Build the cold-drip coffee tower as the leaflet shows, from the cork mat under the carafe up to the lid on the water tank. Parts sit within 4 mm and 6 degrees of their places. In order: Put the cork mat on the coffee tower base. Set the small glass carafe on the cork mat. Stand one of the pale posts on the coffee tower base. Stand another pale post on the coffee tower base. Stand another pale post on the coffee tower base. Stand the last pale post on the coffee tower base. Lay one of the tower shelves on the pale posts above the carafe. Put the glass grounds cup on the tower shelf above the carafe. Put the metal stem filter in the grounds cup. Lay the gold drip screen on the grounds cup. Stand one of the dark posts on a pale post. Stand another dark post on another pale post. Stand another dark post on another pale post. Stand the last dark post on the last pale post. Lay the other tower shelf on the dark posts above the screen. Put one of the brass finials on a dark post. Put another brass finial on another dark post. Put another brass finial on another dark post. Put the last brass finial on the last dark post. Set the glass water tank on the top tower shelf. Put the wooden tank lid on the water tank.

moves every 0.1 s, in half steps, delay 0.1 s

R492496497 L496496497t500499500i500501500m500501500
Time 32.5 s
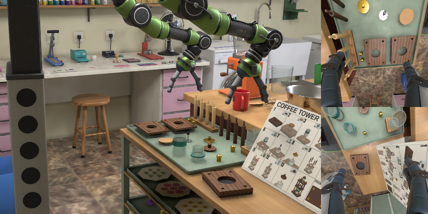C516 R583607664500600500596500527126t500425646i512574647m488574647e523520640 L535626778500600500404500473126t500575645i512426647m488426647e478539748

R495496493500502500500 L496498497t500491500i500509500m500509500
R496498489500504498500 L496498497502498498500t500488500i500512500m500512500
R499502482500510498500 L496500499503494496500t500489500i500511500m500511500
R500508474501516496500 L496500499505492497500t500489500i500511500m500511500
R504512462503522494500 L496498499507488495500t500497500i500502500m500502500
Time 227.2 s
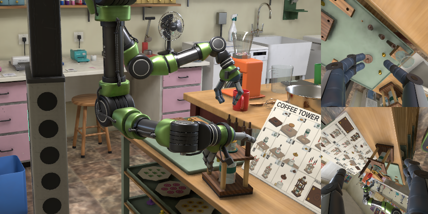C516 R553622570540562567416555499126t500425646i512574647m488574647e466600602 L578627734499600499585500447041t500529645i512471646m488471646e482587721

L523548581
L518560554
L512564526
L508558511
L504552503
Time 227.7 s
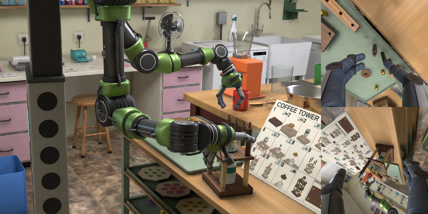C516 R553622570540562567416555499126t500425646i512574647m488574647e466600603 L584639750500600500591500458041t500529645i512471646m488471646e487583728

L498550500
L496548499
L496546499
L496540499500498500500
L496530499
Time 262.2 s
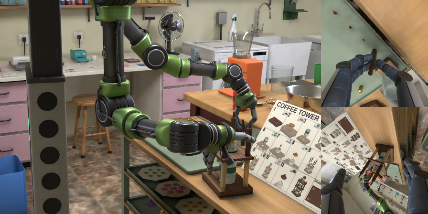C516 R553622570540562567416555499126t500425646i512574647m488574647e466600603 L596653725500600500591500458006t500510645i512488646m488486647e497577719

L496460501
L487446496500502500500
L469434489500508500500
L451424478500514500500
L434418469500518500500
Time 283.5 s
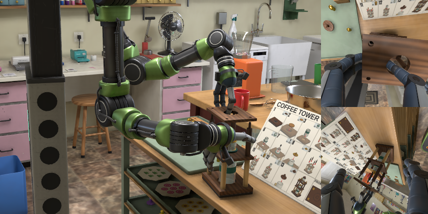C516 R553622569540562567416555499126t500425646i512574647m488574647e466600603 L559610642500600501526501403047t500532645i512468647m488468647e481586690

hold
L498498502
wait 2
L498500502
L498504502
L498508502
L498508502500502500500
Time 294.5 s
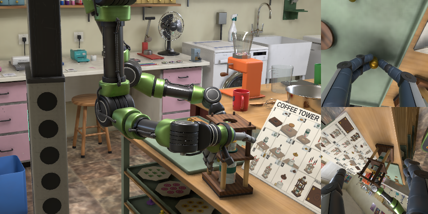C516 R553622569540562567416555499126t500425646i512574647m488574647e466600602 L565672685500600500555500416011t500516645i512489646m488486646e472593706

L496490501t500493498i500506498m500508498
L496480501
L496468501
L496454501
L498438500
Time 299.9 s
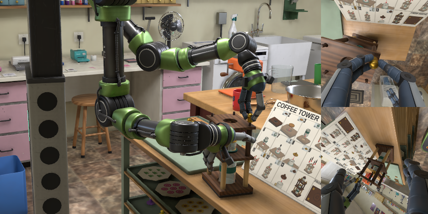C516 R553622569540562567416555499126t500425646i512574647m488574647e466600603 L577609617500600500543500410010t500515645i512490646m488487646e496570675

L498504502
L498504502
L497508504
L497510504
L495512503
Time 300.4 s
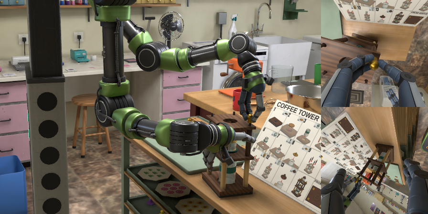C516 R553622569540562567416555499126t500425646i512574647m488574647e466600603 L577610617500600500543500410008t500515645i512491645m488488645e496570675

L496510501i500503499
L496508501
L496504499
hold
hold
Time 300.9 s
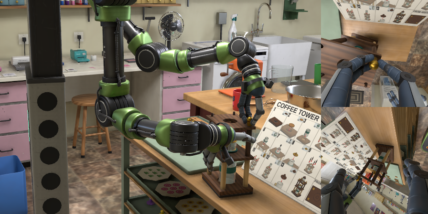C516 R553622569540562567416555499126t500425646i512574647m488574647e466600603 L577612617500600500543500410008t500515644i512491645m488488645e495571675

L498498502
hold
Lt500496499i500502499m500505498
Lt500499500i500501500m500502500
L496496501t500501500i500499500m500499500
Lt500502500i500498500m500498500
Lt500503500i500496500m500497500
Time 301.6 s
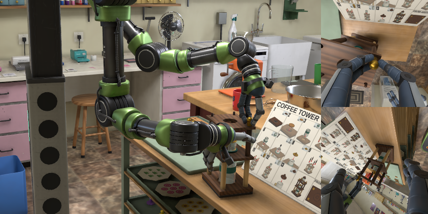C516 R553622569540562567416555499126t500425646i512574647m488574647e466600603 L577612617500600500543500410011t500516645i512490646m488487646e495571675

Lt500504500i500495500m500496500
Lt500510500i500486500m500489500
Lt500508500
L498498502i500491501m500493501
hold
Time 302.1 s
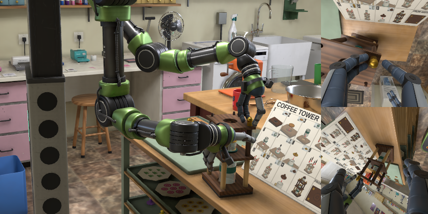C516 R553622569540562567416555499126t500425646i512574647m488574647e466600603 L577612617500600500543500410032t500526645i512477646m488477646e495571675

Lm500498501
Li500499500m500499500
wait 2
L498490502
L500480502
L502462502
L501452508
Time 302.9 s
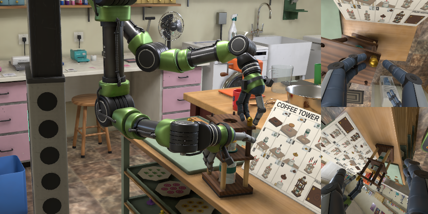C516 R553622569540562567416555499126t500425646i512574647m488574647e466600603 L577610617500600500543500410035t500527645i512474646m488474647e495571675

L496448526
L488456549
L481470580
L475484603
L471494617
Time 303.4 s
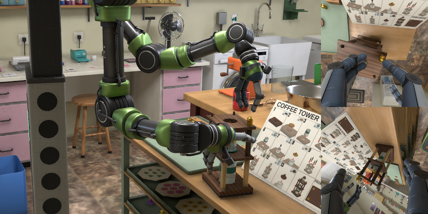C516 R553622569540562567416555499126t500425646i512574647m488574647e466600603 L576601626501600500543500410035t500527645i512474646m488474647e495572678

L468498620
L468500620
L470504621
L478512622
L488522624
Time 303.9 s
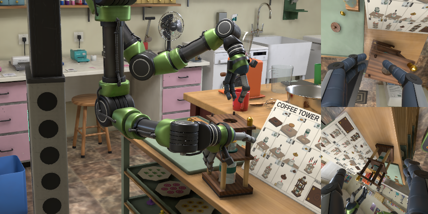C516 R553622569540562567416555499126t500425646i512574647m488574647e466600603 L570601652501600500543499410035t500527645i512474646m488474647e488582691

L501534622
L509544617
L512550611
L511554607
L511554607
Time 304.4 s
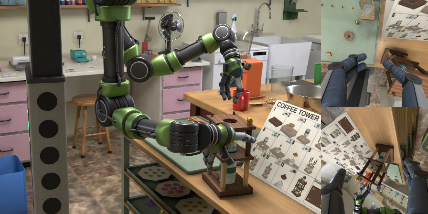C516 R553622570540562567416555499126t500425646i512574647m488574647e466600603 L571610678500600500543500410035t500527645i512474646m488474647e484586702

L513554607
L515558606
L518568598
L523586585
L527600569
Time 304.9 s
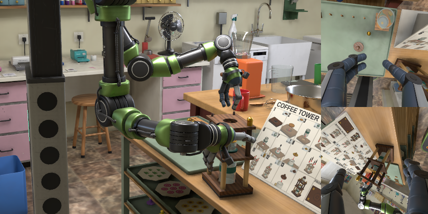C516 R553622570540562567416555499126t500425646i512574647m488574647e466600602 L574624700500600500543500410035t500527645i512474646m488474647e483587711

L528606551
L524602536
L518590525
L516576517
L508566511
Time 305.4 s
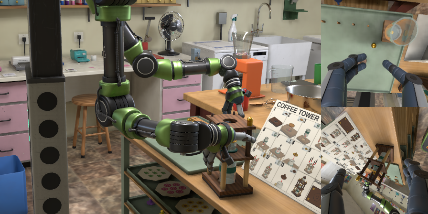C516 R553622570540562567416555499126t500425646i512574647m488574647e466600602 L580645710499600500543500410035t500527645i512474646m488474647e487585715

L505562507
L501560506
L501560506
L501548504
L502534502
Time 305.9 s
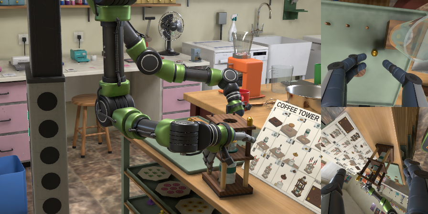C516 R553622570540562567416555499126t500425646i512574647m488574647e466600603 L582658711500600500543500410035t500527645i512474646m488474647e491582716

L500518500
hold
L498500500
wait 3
L498500500500498500500
L500502500500496500500
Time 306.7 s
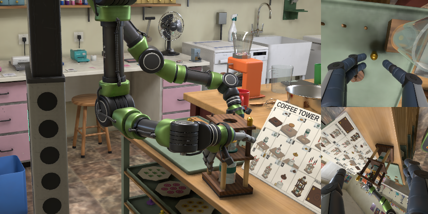C516 R553622570540562567416555499126t500425646i512574647m488574647e466600603 L582663711500600500543500410035t500527645i512474646m488474647e493580716

L500504500500494500500
L500504500500494500500
L500504500500492500500
L500504500500492500500
L500506500500494500500
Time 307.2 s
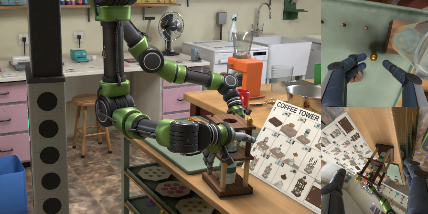C516 R553622570540562567416555499126t500425646i512574647m488574647e466600602 L583664711500600500546500411035t500527645i512474646m488474647e494580716

L500508502500494500500
L498512502
L497516504500496500500
L497520504
L498522502
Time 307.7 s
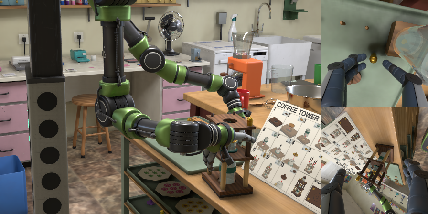C516 R553622570540562567416555499126t500425646i512574647m488574647e466600603 L583667711499600500550500413035t500527645i512474646m488474647e494579716

L498522500
L498518500
L498512500
hold
hold
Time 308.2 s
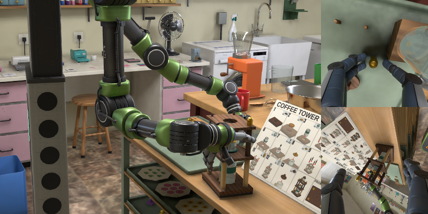C516 R553622570540562567416555499126t500425646i512574647m488574647e466600603 L583671711499600500550500414035t500527645i512474646m488474647e498577717

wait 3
Lt500496500i500505500m500505500
hold
Li500505500m500505500
Lt500496500i500505500m500505500
Li500505500m500505500
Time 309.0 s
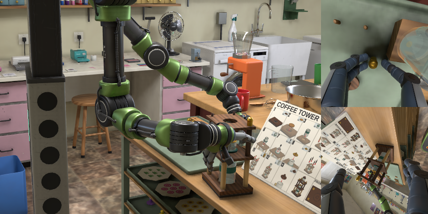C516 R553622570540562567416555499126t500425646i512574647m488574647e466600603 L583672711500600500550500414027t500523645i512479646m488479647e498576717

Lt500496500i500505500m500505500
Lt500496501i500505500m500505500
Lt500496501i500505500m500505500
Lt500496500i500505500m500505500
Lt500500499i500505500m500500499
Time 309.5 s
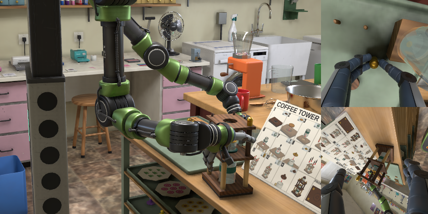C516 R553622570540562567416555499126t500425646i512574647m488574647e466600603 L583672711500600500550500414015t500518646i512486647m488485647e498576717

Li500505500m500500499
Lt500495499i500502499m500504499
Lt500489497i500504498m500508498
Lt500488496i500505497m500510497
Li500506497
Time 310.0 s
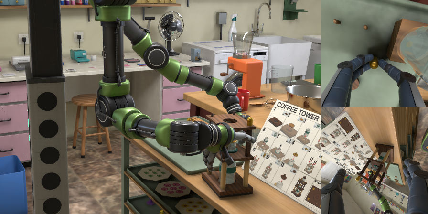C516 R553622570540562567416555499126t500425646i512574647m488574647e466600603 L583672711500600500550500414011t500516645i512489647m488486647e498576717

Lm500510496
hold
hold
L498498500
hold
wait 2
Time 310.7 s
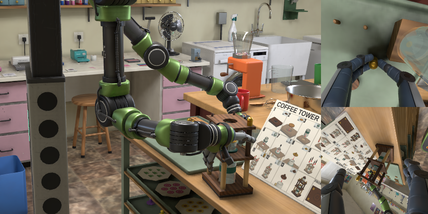C516 R553622570540562567416555499126t500425646i512574647m488574647e466600603 L583672711500600500550500414010t500515645i512489646m488486647e498576717

L498492500i500507497m500511496
L498484500
L496472501t500490496
L496460501
L492442499
L485424493
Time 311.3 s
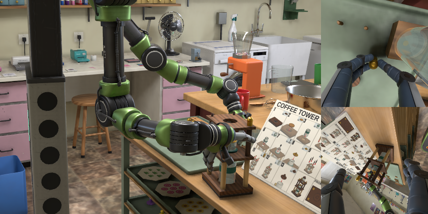C516 R553622570540562567416555499126t500425646i512574647m488574647e466600603 L583668711500600500550500414009t500514645i512490646m488486647e495579716

L474408488
L464398482t500489496i500508497m500513495
L460394471t500488495i500509496m500514495
L456394458500502500500
L454402444m500513495
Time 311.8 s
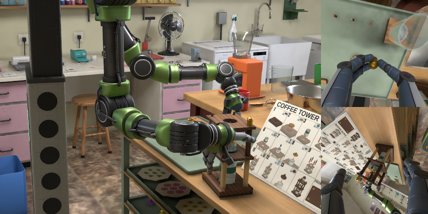C516 R553622570540562567416555499126t500425646i512574647m488574647e466600602 L578649708500600500550500414009t500514645i512490646m488487647e483587714

L452410433498504502500
L449416427
L447416425500504502500
L448418423500504500500
L449416425500504500500
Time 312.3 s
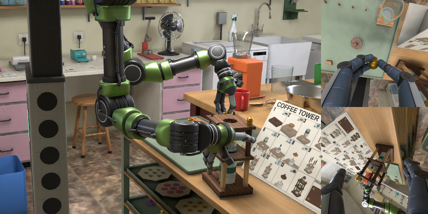C516 R553622569540562567416555499126t500425646i512574647m488574647e466600602 L568629694500600500548500413009t500514645i512490646m488487647e475592709

L449418429500504502500
L450418431500504502500
L451422425498504502500
L455428416498504500500
L463440403500504500500
